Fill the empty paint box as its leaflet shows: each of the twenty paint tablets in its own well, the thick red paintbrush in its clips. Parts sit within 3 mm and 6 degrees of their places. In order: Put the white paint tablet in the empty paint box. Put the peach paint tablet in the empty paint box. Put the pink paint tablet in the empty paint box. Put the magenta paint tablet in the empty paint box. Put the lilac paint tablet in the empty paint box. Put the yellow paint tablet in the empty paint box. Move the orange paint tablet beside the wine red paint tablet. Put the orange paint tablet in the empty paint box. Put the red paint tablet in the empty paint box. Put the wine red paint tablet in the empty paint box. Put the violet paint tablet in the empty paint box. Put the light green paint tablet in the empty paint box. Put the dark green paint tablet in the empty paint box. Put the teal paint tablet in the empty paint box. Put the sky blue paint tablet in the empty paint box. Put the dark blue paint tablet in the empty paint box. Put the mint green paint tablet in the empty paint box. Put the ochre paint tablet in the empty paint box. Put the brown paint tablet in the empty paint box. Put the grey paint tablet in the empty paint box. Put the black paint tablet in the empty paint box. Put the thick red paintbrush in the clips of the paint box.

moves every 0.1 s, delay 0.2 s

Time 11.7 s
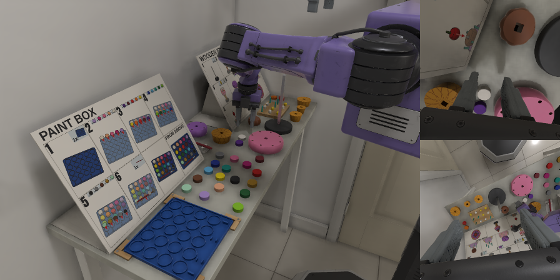C530 R585533505500600500431500427094e670482504 L533630502500600500598500478039e519542427

L496503485500480500500
L496504486500481500500
L495505488500482500500
L496506491499483500500
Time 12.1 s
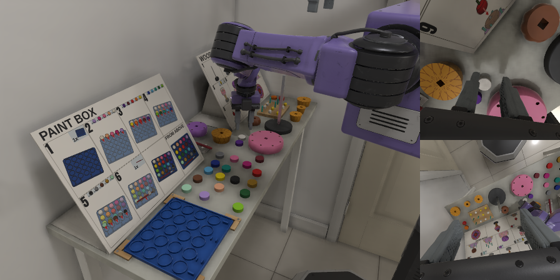C530 R585533505500600500431500427094e670482504 L531631497500600501600500505035e515541423

L497507492499485500500
L499506495500490500500
L500505497500495500500
L500503498
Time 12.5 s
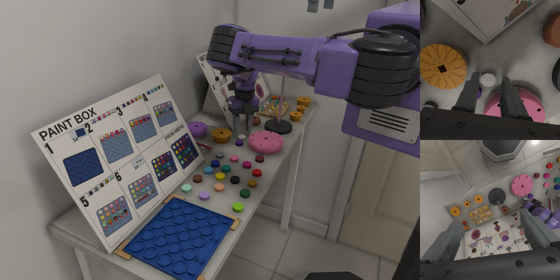C530 R585533505500600500431500427094e670482504 L530633494500600500597500526035e513542420

L500502499
hold
hold
hold
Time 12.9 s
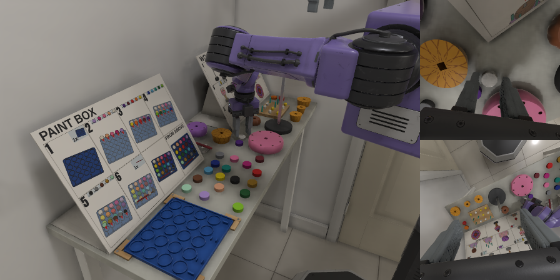C530 R586533505500600500431500427094e670482504 L530634493500600500596500529035e512542420

L500501501
L499503502
L499506502
L500507502
L500507502
L501505501
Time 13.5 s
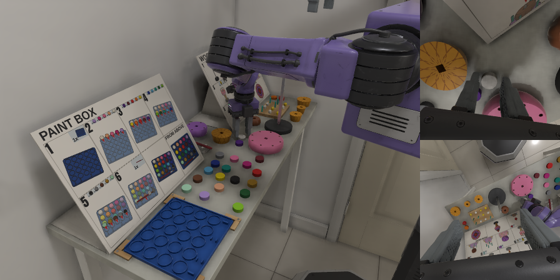C530 R586533505500600500431500427094e670482504 L530635494500600500596500528035e513543420

L500503500
L500501500
hold
hold
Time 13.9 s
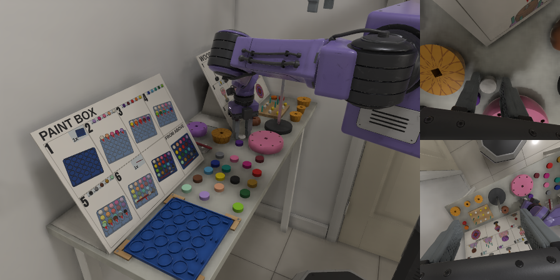C530 R586533505500600500431500427094e670482504 L530637494500600500596500528035e513545421

hold
L500500500500500500496
hold
L500500500500500500496
hold
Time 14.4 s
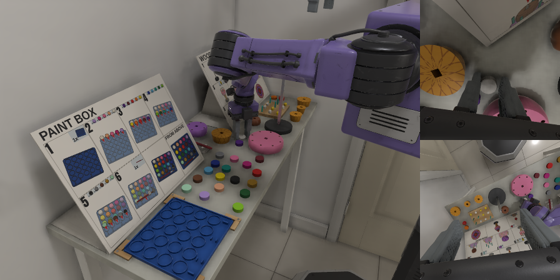C530 R586533505500600500431500427094e670482504 L530637494500600500596500528031e513545421

L500500500500500500496
hold
hold
L500500500500500500506
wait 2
L500495499
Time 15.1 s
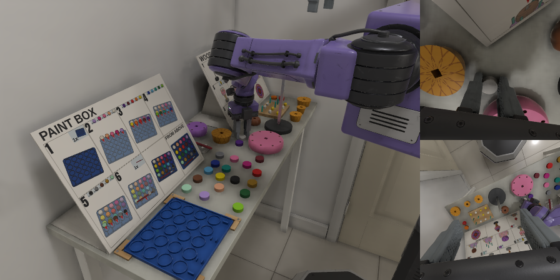C530 R586533505500600500431500427094e670482504 L530637494500600500596500528027e513545421

L500490499
L500484498500501500500
L500482497500503500500
L498478494500506500500
L495477490500510500500
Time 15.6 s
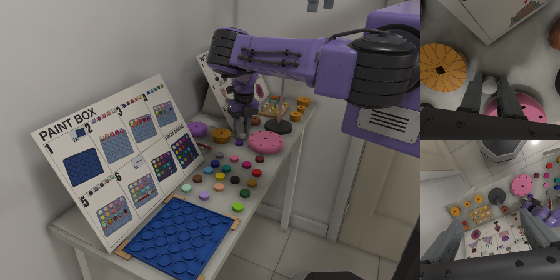C530 R585533505500600500431500427094e670482504 L530635494500600500596500528027e513543420

L492476484500513500500
L490478479500515500500
L488481474499516499500
L486484470499517499500
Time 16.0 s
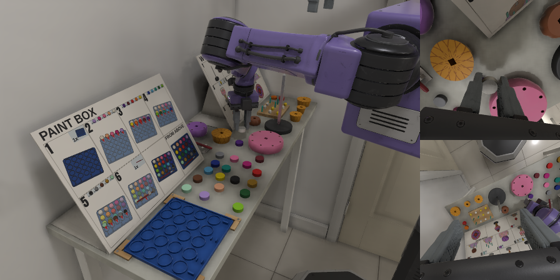C530 R586533505500600500431500427094e670482504 L528626491499600501598501517027e509537416

L484485466499518500500
L484486463500519500500
L483487461499520500500
L482490459499520500500
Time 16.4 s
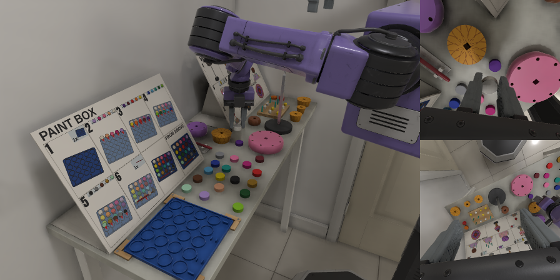C530 R585533505500600500431500427094e670482504 L523620480500600501600500496027e503531406

L481491459499521500500
L481493457499521500500
L479494455499521500500
L478496453499521500500
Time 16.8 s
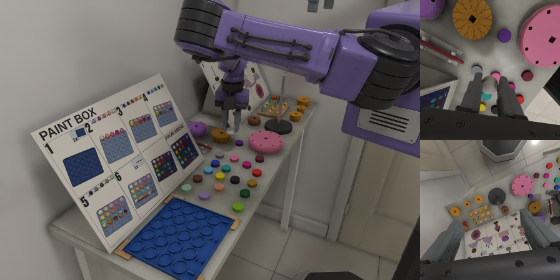C530 R586533505500600500431500427094e670482504 L517616466500600501596501471027e499525392

L477498453499522500500
L476500453499522500500
L475500452499521500500
L475500451499521500500
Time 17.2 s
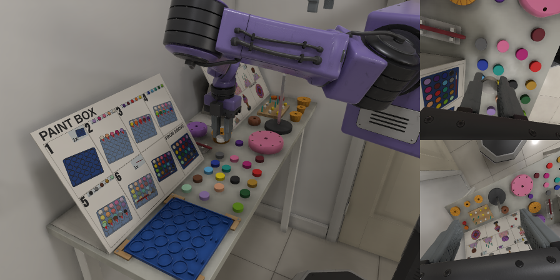C530 R585533505500600500431500427094e670482504 L509614449500600501584501446027e497523374

L474501451499520500500
L473502451499520500500
L473503452499519500500
L474503454499518500500
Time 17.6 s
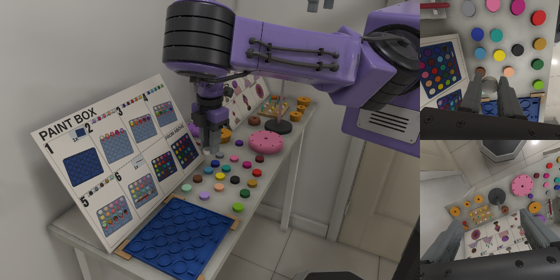C530 R585533505500600500431500427094e670482504 L500614432500600501567501426027e499524355

L474505456499517500500
L473506458499517500500
L472506458499516501500
L472506458499514501500
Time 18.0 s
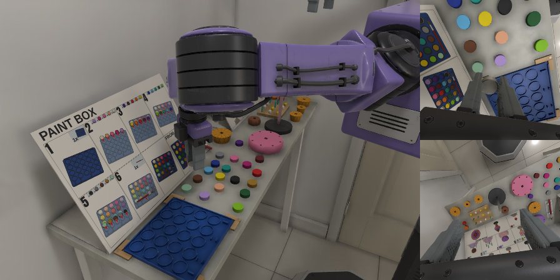C530 R585533505500600500431500427094e670482504 L491615415501600501548501412027e504529338

L474506459499510501500
L475507460499507500500
L475508461
L475510461
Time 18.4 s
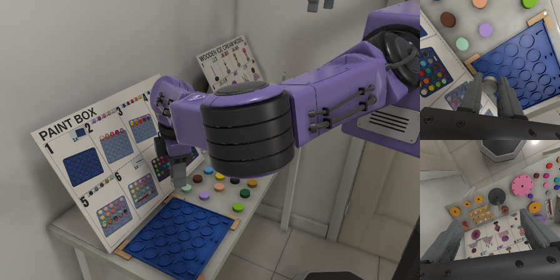C530 R585533505500600500431500427094e670482504 L481617401500600502531501405027e513542325

L476511463
L477512465
L479513469
L480514472
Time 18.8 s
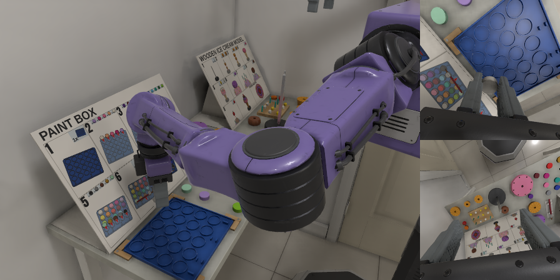C530 R585533505500600500431500427094e670482504 L472620387501600501528501404027e520551319

L483515476
L486517479
L490517485
L492516489
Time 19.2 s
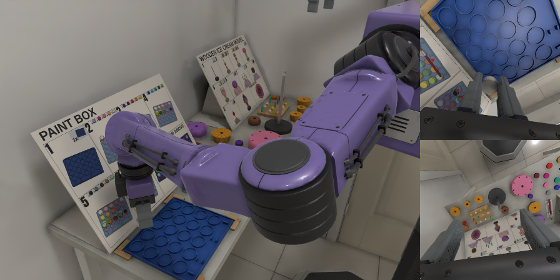C530 R585533505500600500431500427094e670482504 L465625377501600501528501404027e522553317

L496515494
L498513497
L500509499
hold
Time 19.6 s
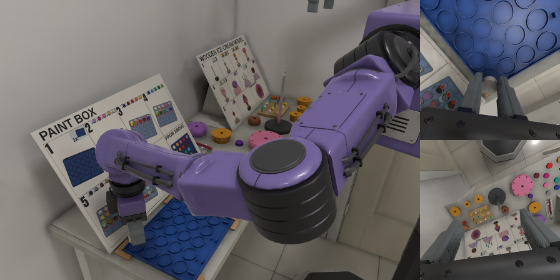C530 R585533505500600500431500427094e670482504 L462631372500600500528500404027e522553318

hold
hold
L501501501
L502503502
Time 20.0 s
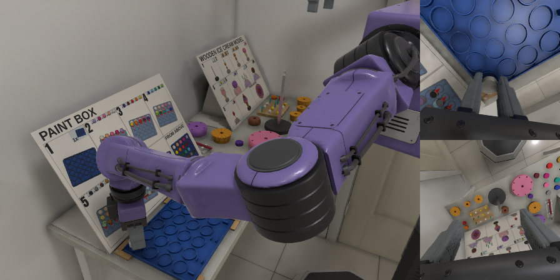C530 R585533505500600500431500427094e670482504 L462633372500600501528501404027e522553318

L502504502
L501505501
hold
hold
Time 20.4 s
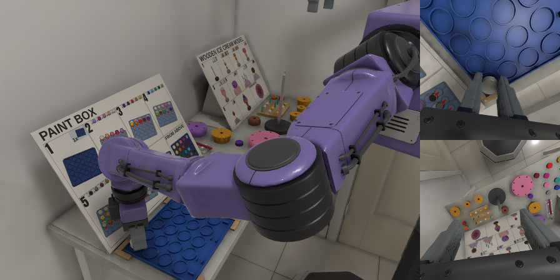C530 R585533505500600500431500427094e670482504 L462634372500600500528500404027e521553318

hold
L500500501
hold
L500501501
L500503500
L500504500
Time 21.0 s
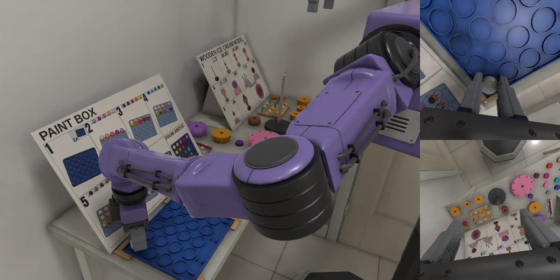C530 R585533505500600500431500427094e670482504 L462635372500600500528500404027e521553319

L500504500
L501504500
hold
hold
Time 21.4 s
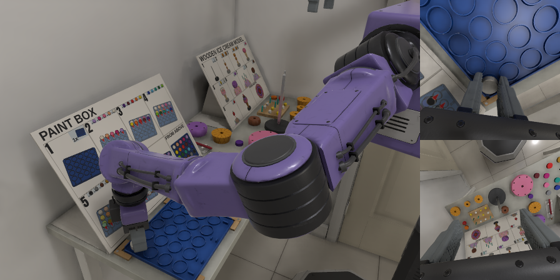C530 R586533505500600500431500427094e670482504 L462636372500600501528500404027e520553319

hold
L500503499
hold
L500504499
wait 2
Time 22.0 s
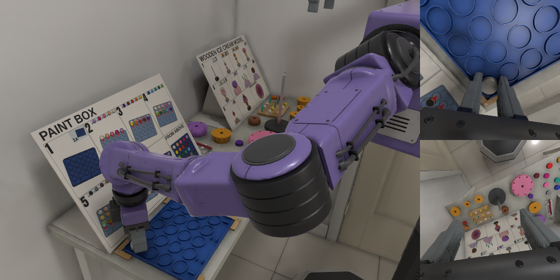C530 R586533505500600500431500427094e670482504 L462636372500600501528501404027e520553319

L500503499
L501502499
L501500499
L501499500
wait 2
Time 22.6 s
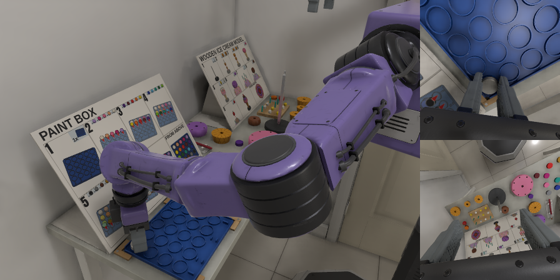C530 R586533505500600500431500427094e670482504 L462636372500600501528501404027e521553319

L500499500
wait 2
L500501500
L500502500
L500503500
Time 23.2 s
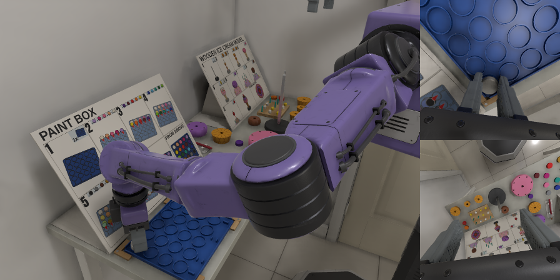C530 R585533505500600500431500427094e670482504 L462636372500600501528500404027e521553319

L499504500
L499506500
L499507500
hold
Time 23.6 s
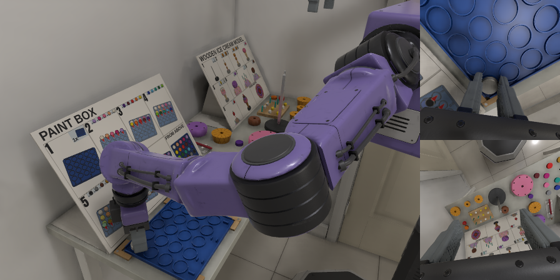C530 R586533505500600500431500427094e670482504 L462636372500600500528500404027e520553319

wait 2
L499504500
L499502500
L500500500
L500498500
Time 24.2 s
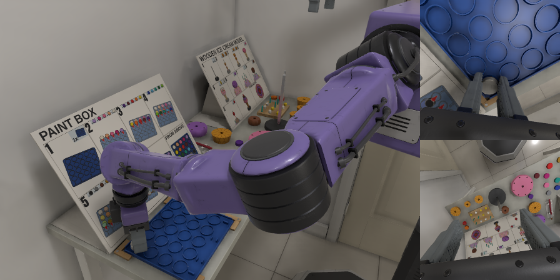C530 R586533505500600500431500427094e670482504 L462637372500600500528500404027e520552319

L500497500
L500496501
hold
hold
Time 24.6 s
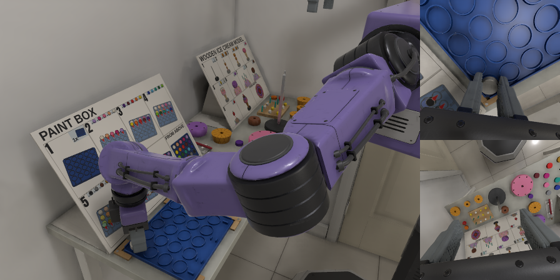C530 R585533505500600500431500427094e670482504 L462636372500600501528500404027e520553319

hold
hold
L501501499
L501501498
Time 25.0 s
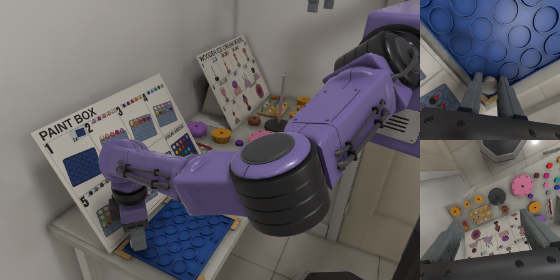C530 R585533505500600500431500427094e670482504 L462636373500600501528500404027e520552319

L501502498
L500502499
L500503500
hold
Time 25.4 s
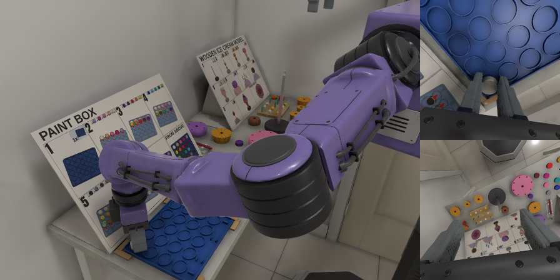C530 R586533505500600500431500427094e670482504 L462636372500600501528501404027e521553319

hold
hold
hold
L500500500500500500514
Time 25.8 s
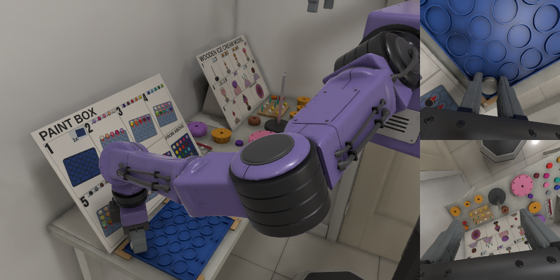C530 R585533505500600500431500427094e670482504 L462637372500600500528500404027e520553319

L500500500500500500506
hold
hold
hold
hold
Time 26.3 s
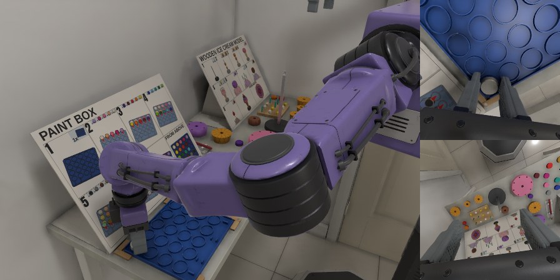C530 R585533505500600500431500427094e670482504 L462637372500600500528500404033e520553319

L500498500
L500496500
L501494500
L501495500500500500496
L499496500
L497498499500500500496
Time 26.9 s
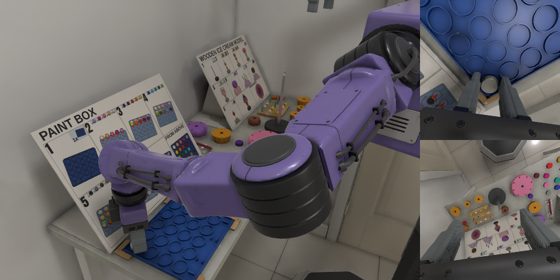C530 R585533505500600500431500427094e670482504 L462636372500600501528500404033e521553319

L496499498
L496500498500500500496
L497501499
L498502500500500500496
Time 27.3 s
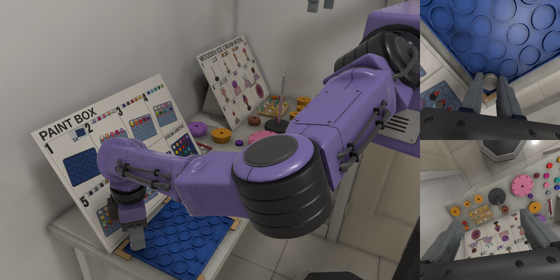C530 R585533505500600500431500427094e670482504 L461635372500600501528501404025e521553319

L500504500
L500504500500500500496
L501504500
L501504500500500500497
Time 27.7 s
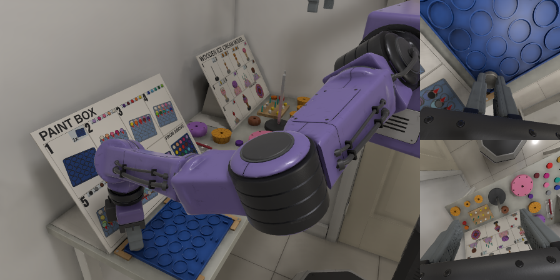C530 R586533505500600500431500427094e670482504 L460635372500600501528501404017e520552319

hold
hold
hold
L501506500
